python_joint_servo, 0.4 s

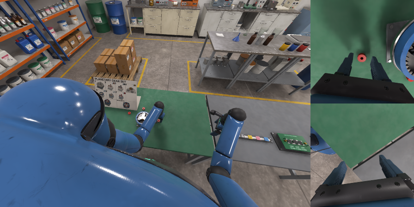R joints -4 21 94 3 -112 97, 561 -170 210, 6 6 -100, 100 -2 6, 94. L joints 4 8 82 0 -90 0, 483 246 41, 0 0 -100, -7 100 0, 50. Torso joints 811. Base. Camera 93 39 907, 50 31 -81, 53 -85 0
right.servo_j([-0.070, 0.369, 1.643, 0.058, -1.946, 1.686])
right.gripper.move(0.094)
left.servo_j([0.075, 0.137, 1.436, 0.001, -1.576, -0.003])
left.gripper.move(0.050)
torso.move(0.811)
base.move(0.000, 0.000, 0.000)

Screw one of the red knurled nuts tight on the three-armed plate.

right.servo_j([-0.070, 0.370, 1.641, 0.058, -1.946, 1.686])
left.servo_j([0.073, 0.151, 1.389, -0.002, -1.541, -0.004])
